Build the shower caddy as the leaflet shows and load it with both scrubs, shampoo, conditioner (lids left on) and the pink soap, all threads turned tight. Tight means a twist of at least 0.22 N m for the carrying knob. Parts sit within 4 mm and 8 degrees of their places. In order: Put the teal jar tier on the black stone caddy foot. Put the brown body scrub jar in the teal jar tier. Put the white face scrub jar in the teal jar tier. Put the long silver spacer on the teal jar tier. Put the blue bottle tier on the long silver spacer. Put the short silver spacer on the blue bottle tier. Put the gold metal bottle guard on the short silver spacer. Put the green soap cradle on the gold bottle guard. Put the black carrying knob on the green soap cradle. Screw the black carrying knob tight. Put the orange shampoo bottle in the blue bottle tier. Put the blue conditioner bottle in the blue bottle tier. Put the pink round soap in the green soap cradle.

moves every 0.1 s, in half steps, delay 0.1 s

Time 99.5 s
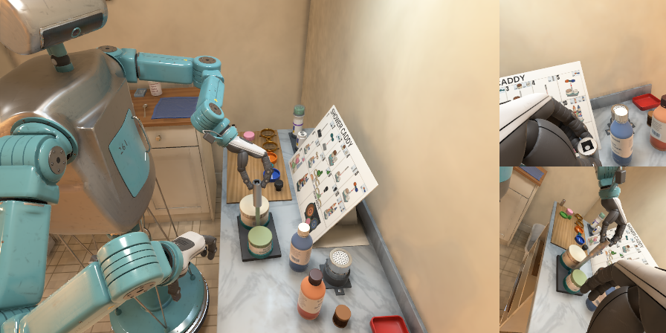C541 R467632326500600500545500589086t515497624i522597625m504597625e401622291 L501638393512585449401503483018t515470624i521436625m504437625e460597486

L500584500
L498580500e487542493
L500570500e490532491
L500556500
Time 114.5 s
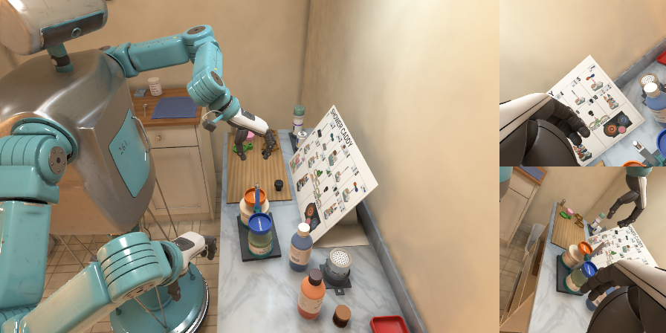C541 R467632325500600500545500589086t515497624i522597625m504597625e401622291 L500620404501600498401501487042t515483624i521425626m504425625e461570475

L500500500t500499500i500501500m500501500
Lt499500500i500499500
hold
L498502500498502501500t500501500
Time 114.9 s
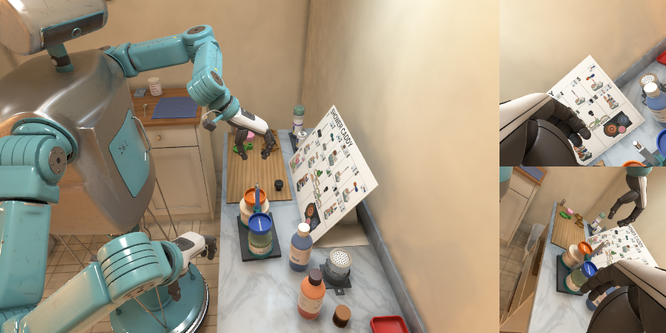C541 R467632325500600500545500589086t515497624i522597625m504597625e401622291 L500620404501600498401501487037t515480624i521427625m504427625e461569475

L496506499496504507500
L495510497493506513500e503520511
L495512497489508518500e505536520
L492514498484510523500e506550526
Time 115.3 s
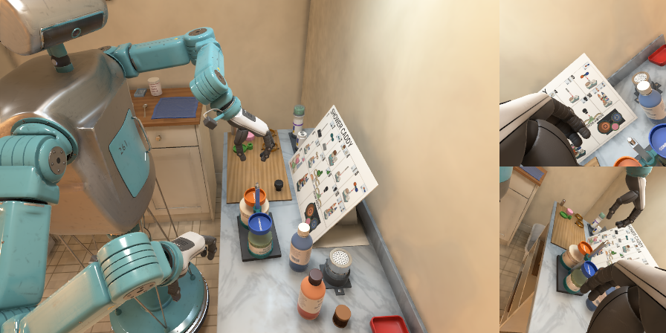C541 R467632325500600500545500589086t515497624i522597625m504597625e401622291 L498621403493599493401492491038t515480624i521426625m504427625e461573477

L493514502481512526500e503556530
L496514507477514527500e500564533
L498518514472514528500e496574540
L504522524468514529500e491582545
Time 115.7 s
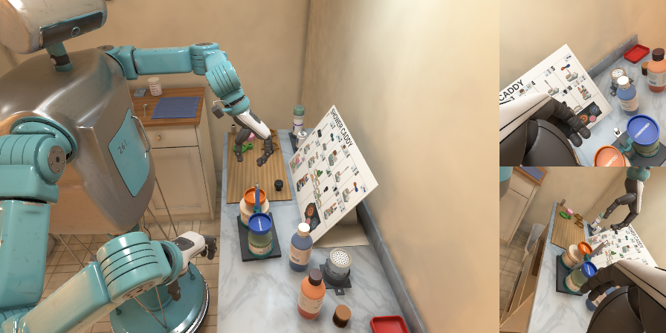C541 R467632326500600500545500589086t515497624i522597625m504597625e401622291 L496624404475595481403475502038t515480624i521426625m504427625e462583482

L511522536464514528500e484586547
L516526551461512525500e475592551
L520534567460508521500e464596553
L524542585459504516500e453596556
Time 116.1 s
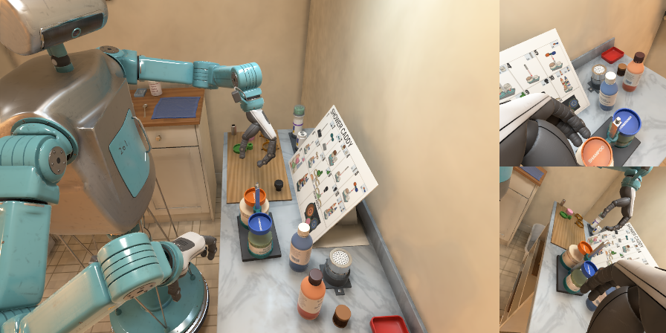C541 R467632325500600500545500589086t515497624i522597625m504597625e401622291 L499629414454578458411459521038t515480624i521426625m504427625e456605494

L526552601458500510500e442594557
L523562621460496504500e431590559
L517570636465490499500e421582558
L507576650470486495500e413574556
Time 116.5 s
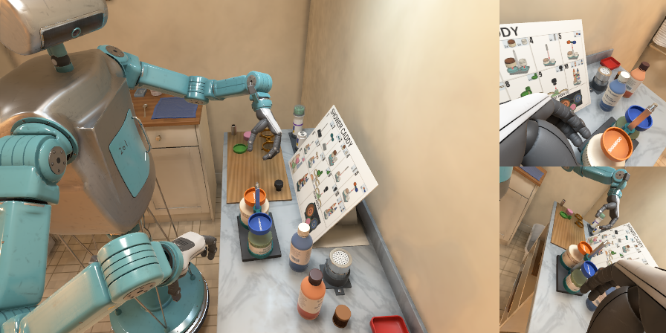C541 R467632326500600500545500589086t515497624i522597625m504597625e401622291 L503641437453561436412463530038t515480624i521426625m504427625e442624507

L498580662475482492500e408562555
L483582671483480487500e404550554
L472580675489478485500e402538551
L460574673498478483500e403528550
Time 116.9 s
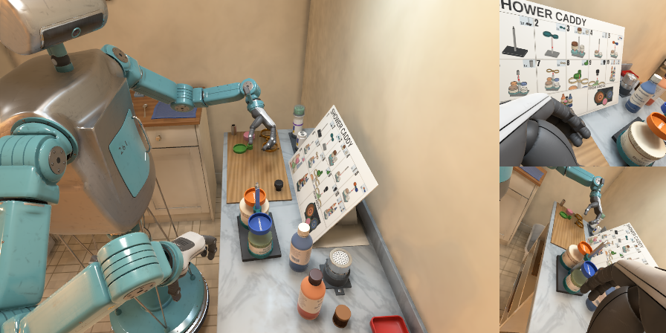C541 R467632326500600500545500589086t515497624i522597625m504597625e401622291 L502655467466555424406473523038t515480624i521426625m504427625e427633515

L448566671504478483500e406516546
L442554663511480482500e411506541
L438542653515482483500e420496537
L440532639517484484500
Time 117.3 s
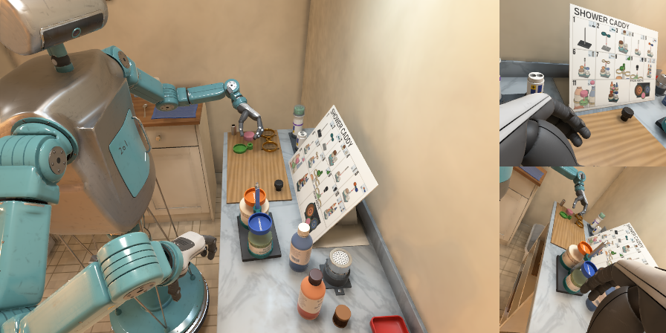C541 R467632326500600500545500589086t515497624i522597625m504597625e401622291 L492668502485561422401485507038t515480624i521426625m504427625e408637525

L441522625518486486500
L446514608518490488500
L452506591517492490500
L460502575517494492500
